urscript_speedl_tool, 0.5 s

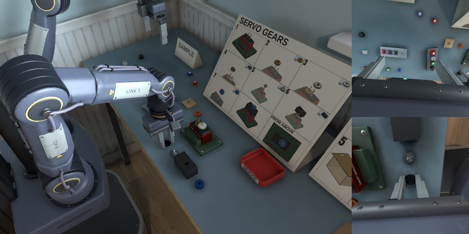R -82 649 577, 0 100 0, -85 0 -52, 22. L -108 454 901, 0 100 0, 53 0 -85, 110. Base. Camera 662, -6 69 72, 100 8 0

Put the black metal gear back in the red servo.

speedl(in_tool([0.001, 0.001, -0.049, 0.00, 0.00, 0.00]), a=5) # right
rq_move(213) # right
speedl(in_tool([0.000, 0.000, 0.000, 0.00, 0.00, 0.00]), a=5) # left
rq_move(0) # left
set_base([0.000, 0.000, 0.000])
